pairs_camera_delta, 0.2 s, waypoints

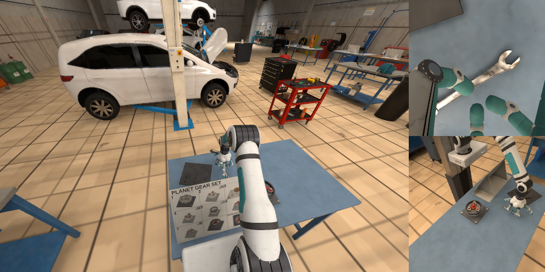R 150 228 1070, 5 77 64, 98 -17 13, 22, tips 0 -19 132, 113 -37 129, 11 16 132, -11 15 133, -112 -36 130. Base. Camera 883, 0 -78 -63

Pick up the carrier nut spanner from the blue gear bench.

position x=+0 y=+3 z=+3 grip=+1 thumb thumb_x=+0 thumb_y=+0 thumb_z=+0 index index_x=+0 index_y=+0 index_z=+0 middle middle_x=+0 middle_y=+0 middle_z=+0 ring ring_x=+0 ring_y=+0 ring_z=+0 little little_x=+0 little_y=+0 little_z=-1 | base forward=+0 left=+0 turn_left=+0.0
